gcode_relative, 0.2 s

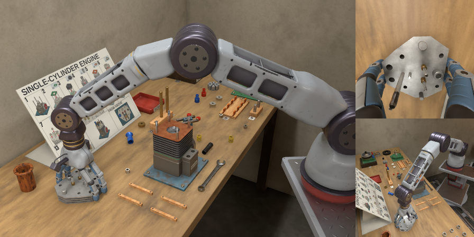R 999 -97 19, 1 0 -100, 86 -52 1, 123, tips 18 -70 147, 18 69 147, -18 69 147, -18 -70 147. Base. Camera 752 756 761, -4 -85 -52, -100 5 0

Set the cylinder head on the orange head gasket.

G91 G1 X0.0 Y0.0 Z0.0 A0.0 B0.0 C0.0 S117.4
M100 (thumb) 0.1 3.9 1.6
M100 (index) 0.0 -7.6 2.9
M100 (middle) 0.0 -7.7 2.9
M100 (ring) 0.0 7.2 3.1
